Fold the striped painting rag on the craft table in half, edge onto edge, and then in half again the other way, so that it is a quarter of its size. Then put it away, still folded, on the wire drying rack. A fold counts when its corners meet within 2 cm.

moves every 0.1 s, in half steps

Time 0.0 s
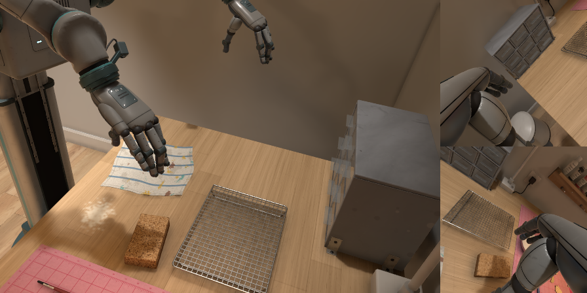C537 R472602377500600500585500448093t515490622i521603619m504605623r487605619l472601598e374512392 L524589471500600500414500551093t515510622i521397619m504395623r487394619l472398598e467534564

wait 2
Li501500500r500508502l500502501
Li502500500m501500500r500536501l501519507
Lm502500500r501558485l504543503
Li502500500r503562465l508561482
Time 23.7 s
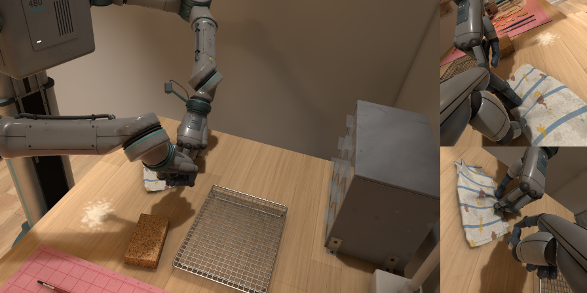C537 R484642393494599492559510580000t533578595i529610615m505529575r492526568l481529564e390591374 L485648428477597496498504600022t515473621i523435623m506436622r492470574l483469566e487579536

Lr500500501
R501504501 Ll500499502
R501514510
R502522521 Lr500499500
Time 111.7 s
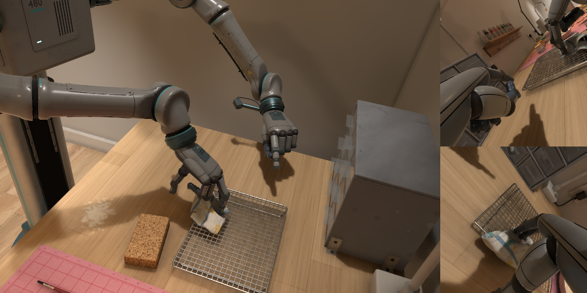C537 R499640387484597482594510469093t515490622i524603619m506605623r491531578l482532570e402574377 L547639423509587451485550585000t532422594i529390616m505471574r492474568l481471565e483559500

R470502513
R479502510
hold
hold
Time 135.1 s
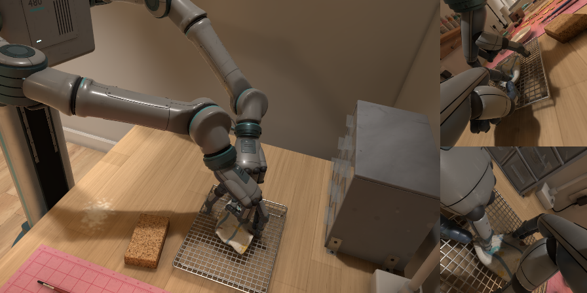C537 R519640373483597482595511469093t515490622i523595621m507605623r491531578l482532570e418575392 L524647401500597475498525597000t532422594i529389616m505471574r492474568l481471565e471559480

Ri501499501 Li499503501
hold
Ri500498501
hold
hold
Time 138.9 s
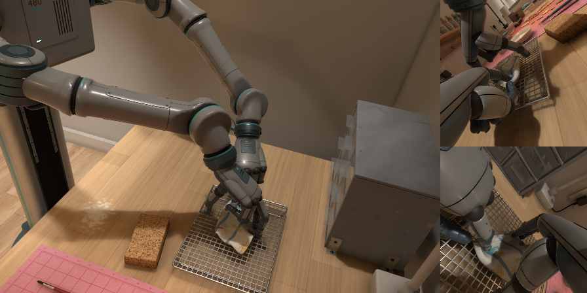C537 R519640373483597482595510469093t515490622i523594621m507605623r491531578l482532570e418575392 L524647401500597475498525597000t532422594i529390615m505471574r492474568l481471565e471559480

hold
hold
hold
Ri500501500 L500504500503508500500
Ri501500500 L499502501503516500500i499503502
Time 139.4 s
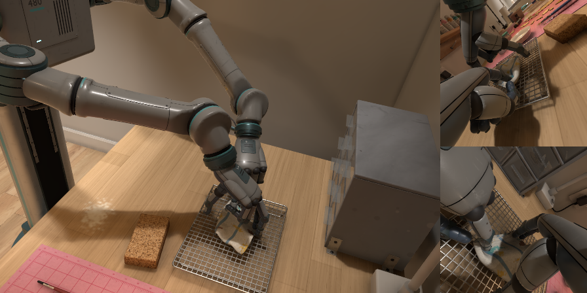C537 R519640373483597482595511469093t515490622i523595621m507605623r491531578l482532570e418575392 L524647401500597476500524597000t532422594i529390615m505471574r492474568l481471565e471560480

L496504504501520501500i500503502
Ri500499500 L497504506501520501500
L497502506500520500500
L496502507500518500500i501502501
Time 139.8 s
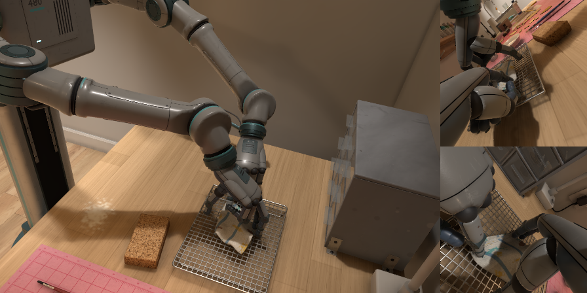C537 R519640373483597482595511469093t515490622i523594621m507605623r491531578l482532570e418575392 L523647402496597476514524596000t532422594i528390616m505471574r492474568l481471565e472565480

Ri500498501 L497494511501512501500i501502501
L499486513500506500500
L506478520497500500500i500502500
L513478527496494501500i500501500
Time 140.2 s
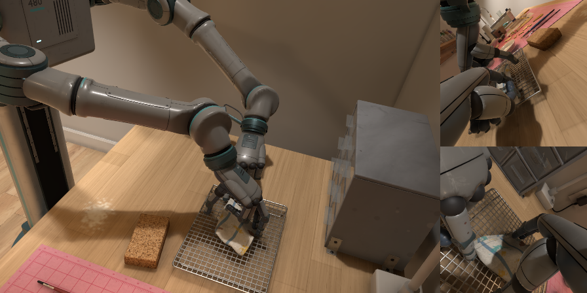C537 R519640373484597482595510470093t515490622i523594621m507605623r491531578l482532570e418575392 L523645406495597476519525595000t532422594i529392617m505471574r492474568l481471565e473563482

L520478534493490501500i500500499
L521478538490488501500i500497499
Ri501499500 L523480542489488503500
Ri501500500 L523482545489488503500i500498499e519470541
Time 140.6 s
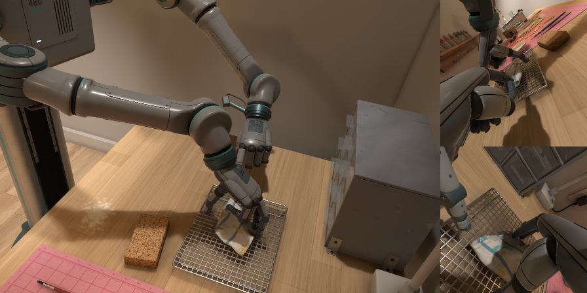C537 R519640373484597482595510470093t515490622i523593622m507605623r491531578l482532570e418575392 L528640414496595469511532594000t532422594i529390616m505471574r492474568l481471565e475554487

L523486545487488501500e519474547
L524486544487486501500e517478545
Ri500501500 L524490544487486501500
L521492541489488500500
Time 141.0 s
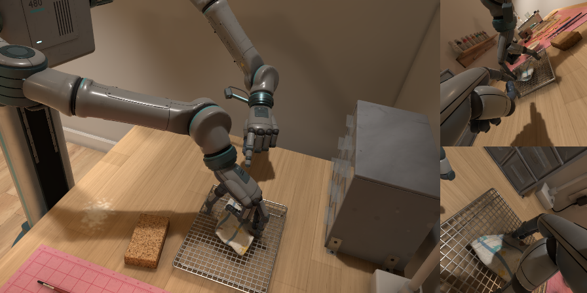C537 R519640373483597482595510469093t515490622i523594621m507605623r491531578l482532570e418576392 L533636423499591459501541591000t532422594i529390616m505471574r492474568l481471565e479549497

L513496524
L506500508
Ri501501499 L501502499500500500500
Ri501502499 L501502499
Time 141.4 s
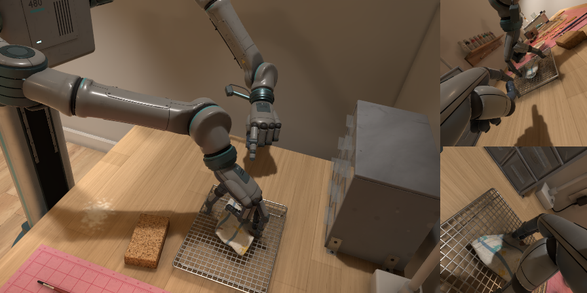C537 R519640373483597482595510470093t515490622i523594621m507605623r491531578l482532570e418576392 L534636426501590457499543590000t532422594i529390616m505471574r492474568l481471565e480548500

hold
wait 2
Ri501500500
Ri500499500
Ri500499501
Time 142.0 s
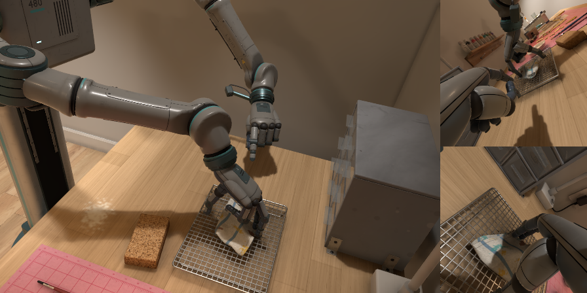C537 R519640373483597482595511469093t515490622i523595621m507605623r491531578l482532570e418576392 L534636426501590457499543590000t532422594i529390616m505471574r492474568l481471565e480549500

Ri500498501
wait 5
Ri501500500
hold
hold
hold
hold
Ri500501500
hold
hold
hold
Ri501501499
Ri501502499
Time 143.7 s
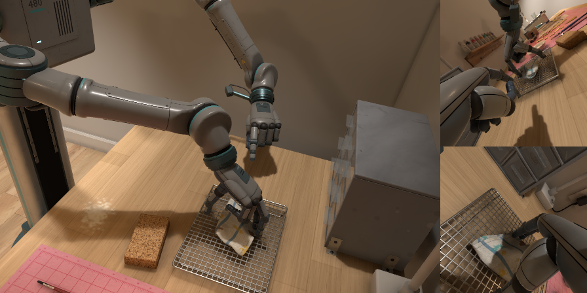C537 R519640373483597482595510470093t515490622i523595621m507605623r491531578l482532570e418576392 L534636426501590457499543590000t532422594i529390616m505471574r492474568l481471565e480549500

hold
hold
hold
R497504500i501500500
R493502501
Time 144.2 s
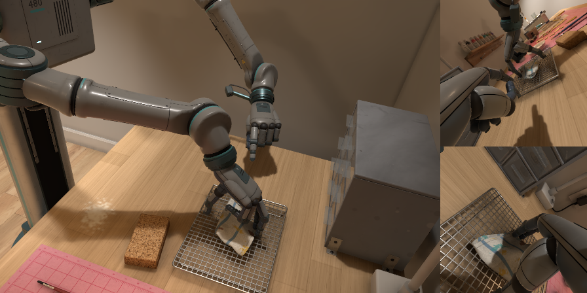C537 R519640373483597482595511469093t515490622i523596620m507605623r491531578l482532570e418576391 L534636426501590457499543590000t532422594i529390616m505471574r492474568l481471565e480549500

R493498501i500498501
R493494501i500497501
R496484501500500500500i500496501
R494476500499500496500
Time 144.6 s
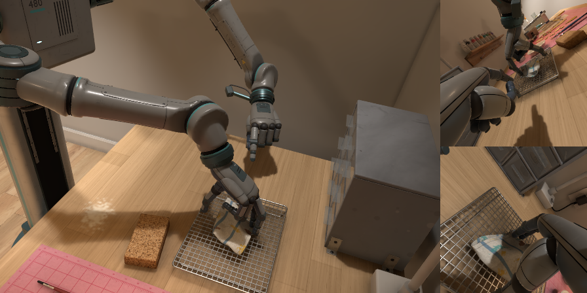C537 R517639374483597482595511469093t515490622i523594621m507605623r491531578l482532570e416574389 L534636426501590457499543590000t532422594i529390616m505471574r492474568l481471565e480549500

R483466503500500492500i500505499
R466460506504500490500i500509498
R451456510507500487500i500509498e432480441
R439460513506500486500i500506498e421486441
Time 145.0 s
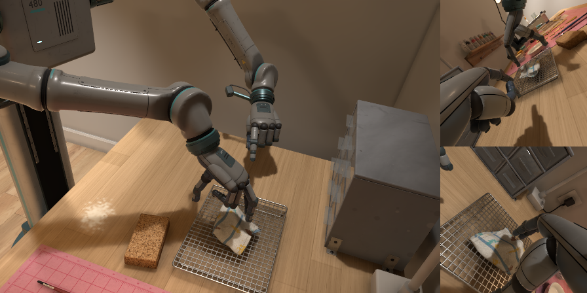C537 R511631375491598484595504470093t515490622i524601620m507605623r491531578l482532570e406569379 L534636426501590457499543590000t532422594i529390616m505471574r492474568l481471565e480549500

R431462513507500484500e415488444
R427464514508500486500i500501500
R422466516508500486500
R422468516507498487500
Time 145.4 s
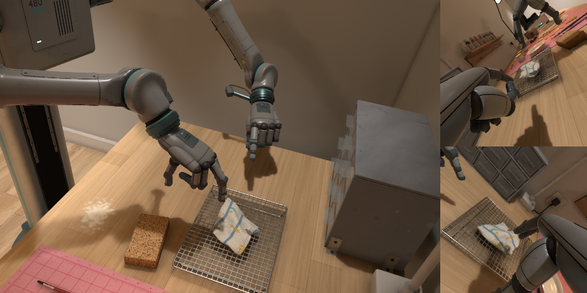C537 R496623379503599488595493469093t515490622i524604619m507605623r491531578l482532570e387566369 L534636426501590457499543590000t532422594i529390616m505471574r492474568l481471565e480549500

R422472516507498487500
R422474516508500489500e409504481
R424476515507498490500
R428478513506498489500
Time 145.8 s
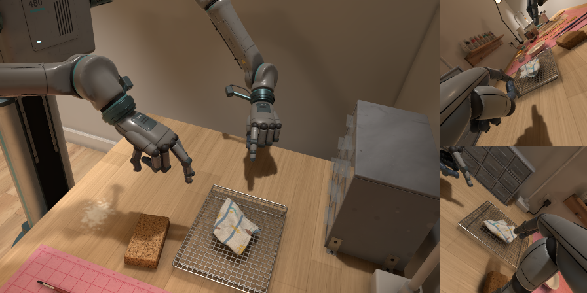C537 R479617383513599493594486470093t515490622i524603619m507605623r491531578l482532570e367566364 L534636426501590457499543590000t532422594i529390616m505471574r492474568l481471565e480548500

R458486509
R486498503
hold
R501502499
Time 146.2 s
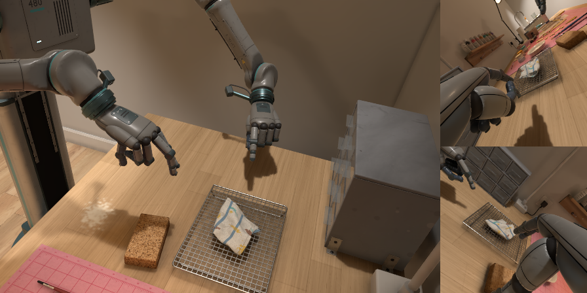C537 R474616384516599494594483470093t515490622i524603619m507605623r491531578l482532570e361566364 L534636426501590457499543590000t532422594i529390616m505471574r492474568l481471565e480548500

R503500497501498501500t500506500i500495502m500494500 L499500499
R514506486501494501500t500512500i500489503m500488500 L497500486503498500500
R530514473501488504500t500512500i500489503m500488500 L498500473504496501500
R539520463501484507500t500511500i500489502m500488500 L501502465504494501500
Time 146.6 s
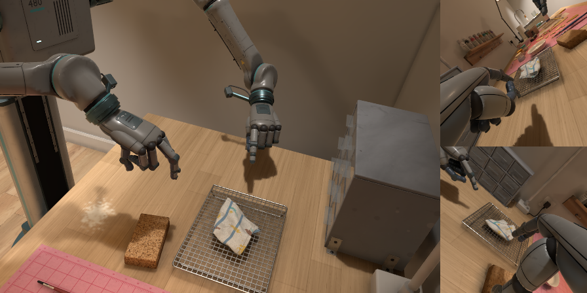C537 R477617381514599496596485474080t515500622i524594622m506595623r491531578l482532570e363566364 L534636424501591458497542591000t532422594i529390616m505471574r492474568l481471565e480549498

R544520462503482508500t500512500i500490501m500488500 L500502460506494500500
R544520462503480508500t500511500i500492501m500488500 L498500459506494500500
R544520462501478507500t500509500i500493500m500495500e544512504 L497500458506492500500
R548524460500478508500i500494500m500495500e554516508 L497500452507492499500
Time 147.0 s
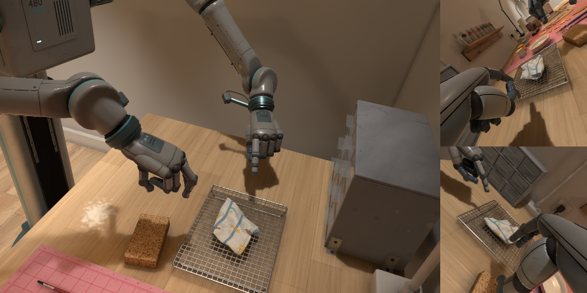C537 R486621372508600499599492489056t515512622i524584623m506583623r491531578l482532570e372567365 L534636415502593462492538592000t532422594i529390616m505471574r492474568l481471565e477550491

R552526459499476510500t500504500i500494500m500495499r500500498l501500499e568518514 L497504446508492500500
R555526462499474513500t500497500i500498500m500498500r501500500l501500501 L497506441510490501500
R555528467499472513500t500500499r501500500 L494506435510488501500
R548526480496472513500t501509498i500494499m500494499r500500499l501500500 L493510436510488501500
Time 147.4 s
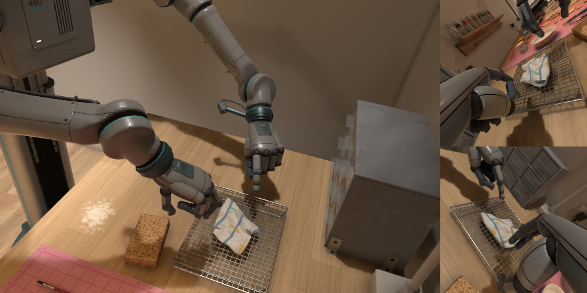C537 R497627364498600500600502509051t515513622i524579623m506580623r492531578l482532570e389571370 L533637402504595469485531594000t532422594i529390616m505471574r492474568l481471565e472554482

R538524490494474511500t502525495i499487499m499487497r500499496l501499497 L493512439510488501500
R531524497494478511500t500503500i500499500m500498500r499500499l500501500 L491516443510490501500
R525524500496482510500t499492501i500506500m500506501r500500501 L493518453508492500500
R517528500497488506500i501509501l500501502 L494522469504494499500
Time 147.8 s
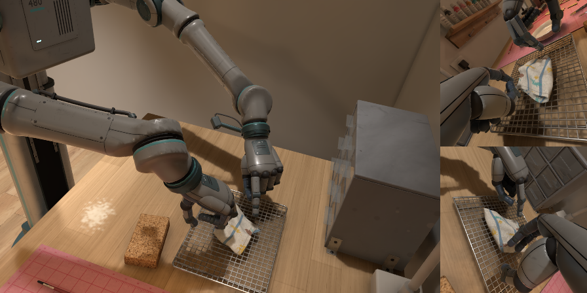C537 R504633363490599497596511526037t516523621i523575623m506575622r491531577l482532569e404574378 L531641391505597477478524595000t532422594i529390616m505471574r492474568l481471565e467564475

R508530500497492503500r500500501 L497526480503496500500
R503526500 L497526489
R501522499 L497520494
R500514500 L499512499
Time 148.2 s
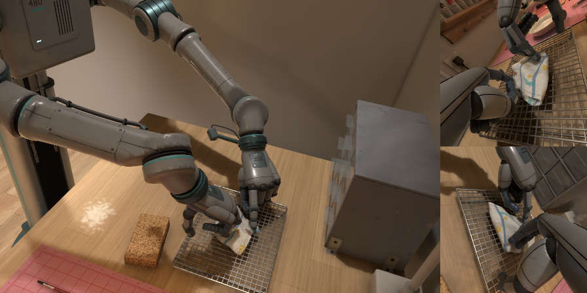C537 R505638363489599495595512529050t515515621i524580623m506580623r492531578l482532570e408577381 L530646388505597478477522595000t532422594i529390616m505471574r492474568l481471565e466572474

hold
R500500500500500500500
hold
hold
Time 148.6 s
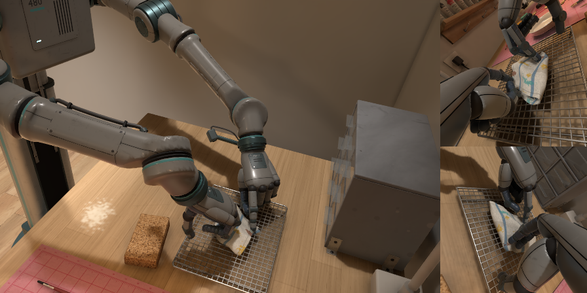C537 R505639363489599495595512529050t515515621i524580623m506580623r492531578l482532570e408577381 L530646388505597478477523595000t532422594i529389615m505471574r492474568l481471565e466572474

hold
R500502500 L497502503
R500504500 L496504504
R500504500 L497504503
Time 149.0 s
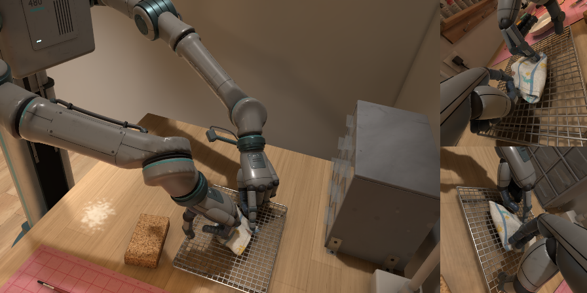C537 R505639363489599495595512529050t515515621i524580623m506580623r492531578l482532570e408577381 L530647388505597478477523595000t532422594i529389615m505471574r492474568l481471565e466571474

Li500501501
R499504499 L500502500i500502501
R496504499i500500499
R492502497 L500504497
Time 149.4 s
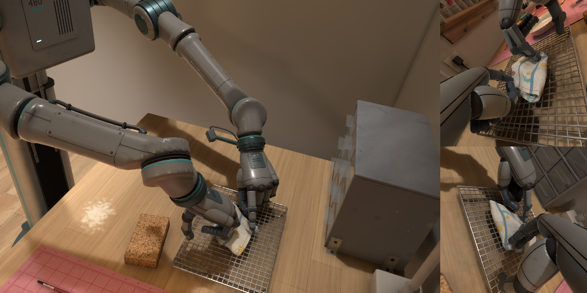C537 R505640363489599495595512529050t515515621i524580623m506580623r492531578l482532570e407577381 L530647388505597478477523594000t532422594i529389615m505471574r492474568l481471565e466571474

R489502494 Li500502501
R487500493 Li500502501
R487502496
R487502496 Li500503501
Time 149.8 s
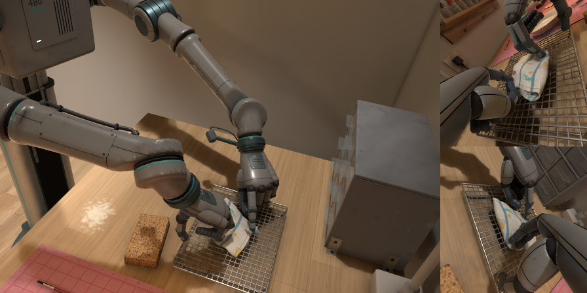C537 R502640362489599495595512529050t515515621i524580622m506580623r492531578l482532570e404577379 L530647388505597478477523594000t532422594i529389615m505471574r492474568l481471565e466572474

R489504494
R491504494i499500501 Li499503501
R494502497
R496500499 Li499503501
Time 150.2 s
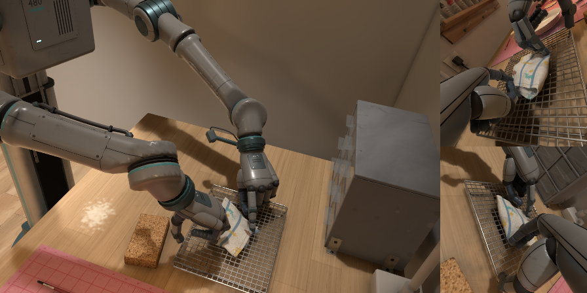C537 R500641361489599495595512529050t515515621i523581623m506580623r492531578l482532570e402577377 L530647388505597477477523594000t532422594i529389615m505471574r492474568l481471565e466572474

Ri500499500
hold
Ri500498500 Li500504502
hold
R501496501
R501490499
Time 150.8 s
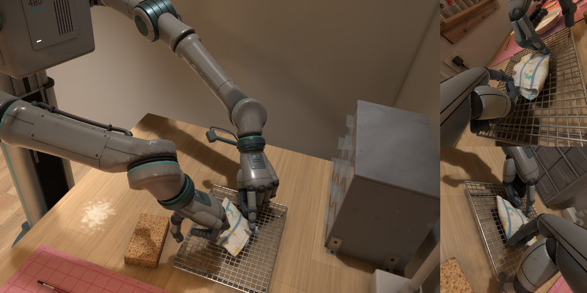C537 R500640362489599495595512529050t515515621i523580623m506580623r492531578l482532570e402577377 L530647388505597477477523594000t532422594i529390616m505471574r492474568l481471565e466572474

R501482499501500499500 L500502500
R497474500501502496500 L500498503
R486464503501506493500i500501499 L503488514499500499500
R473456504503514489500 L506478528494502497500i499503501
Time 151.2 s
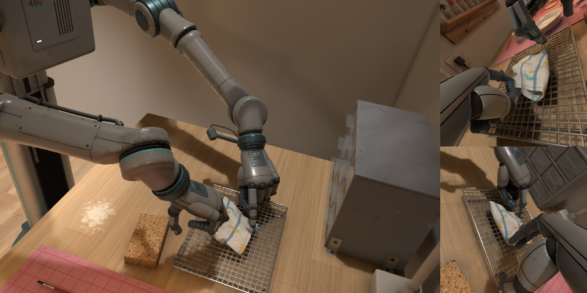C537 R498633362493600496596508526050t515515621i523580623m506580623r492531578l482532570e398574374 L531645390506597476477524594000t532422594i529392617m505471574r492474568l481471565e466569474

R459454510504520487500i500501500e418480461 L509474542492504497500i499501500
R449456514504522487500e415480464 L512474557490506499500i500498499
R448458516503522489500e415480472 L512478565490508499500i501497499
R446462514503524489500 L514480571490508499500
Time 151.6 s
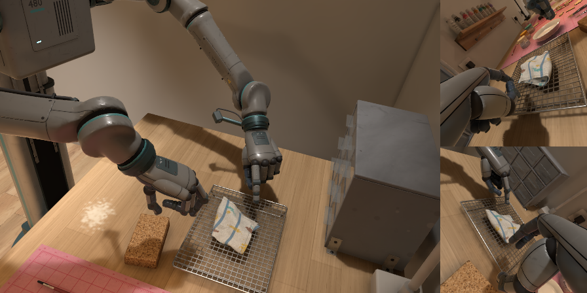C537 R488624365502600499600498509050t515515621i523580623m506580623r492531578l482532570e380569366 L533640402506595469482532593000t532422594i529391616m505471574r492474568l481471565e471556481

R448466516503522489500 L514482571489508497500
R446470517503522492500 L516484572487508499500
R448470516501522493500 L516488572489510500500
R449474514501520493500 L516488569490510499500
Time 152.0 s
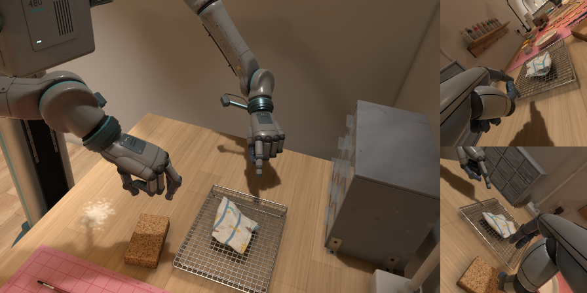C537 R477617368510600499599490492050t515515621i523580623m506580623r492531578l482532570e364566364 L536637417506592460488540591000t532422594i529390616m505471574r492474568l481471565e477550491

R451476513500520492500 L516490569490508499500
R455478512500520492500 L514492565492506500500e520494548
R475486509 L509496540496504501500
L503500511499502501500
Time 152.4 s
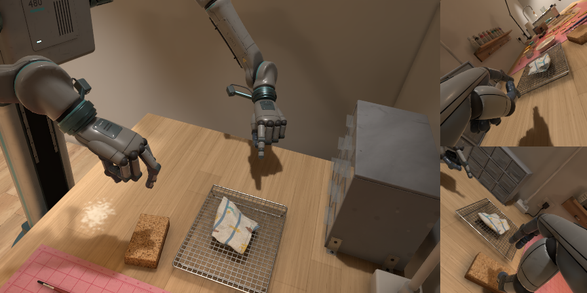C537 R469613371514599497597485481050t515515621i523580623m506580623r492531578l482532570e353565365 L538635428504589455492545589000t532422594i529390616m505471574r492474568l481471565e480548500

R501502499 L501502499
R500502497
hold
hold
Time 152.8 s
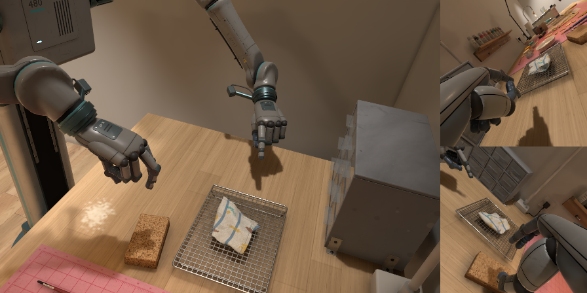C537 R469613370514599497597486482050t515515621i523580623m506580623r492531578l482532570e353565365 L539635427504589455492545589000t532422594i529390616m505471574r492474568l481471565e480548500

L501498501
hold
hold
hold
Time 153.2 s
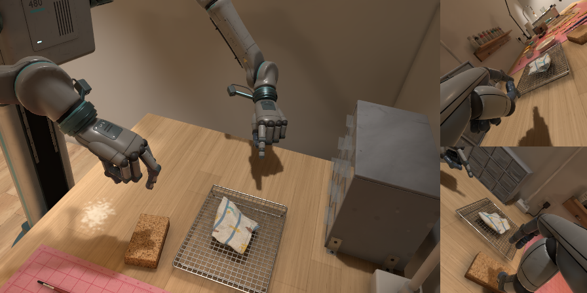C537 R470613370514599497597486482050t515515621i523580623m506580623r492531578l482532570e353565365 L539635428504589455492545589000t532422594i529390616m505471574r492474568l481471565e480548500

hold
hold
hold
hold
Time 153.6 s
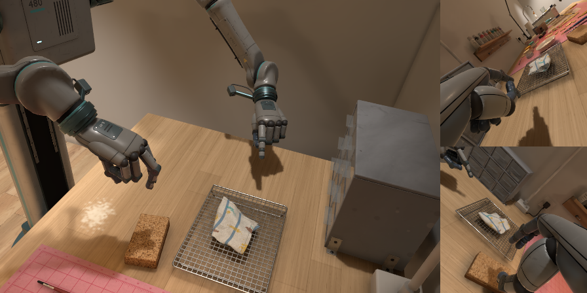C537 R470613370514599497597486482050t515515621i523580623m506580623r492531578l482532570e353565365 L539635428504589455492545589000t532422594i529390616m505471574r492474568l481471565e480548500

hold
hold
hold
hold
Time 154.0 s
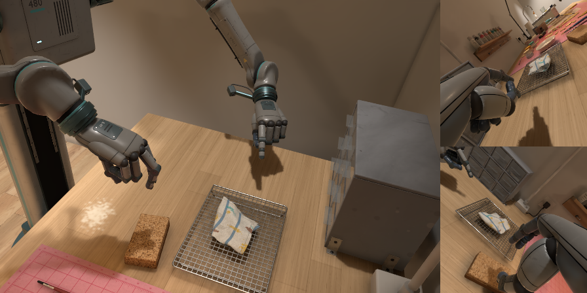C537 R470613370514599497597486482050t515515621i523580623m506580623r492531578l482532570e353565365 L539635428504589455492545589000t532422594i529390616m505471574r492474568l481471565e480548500

done
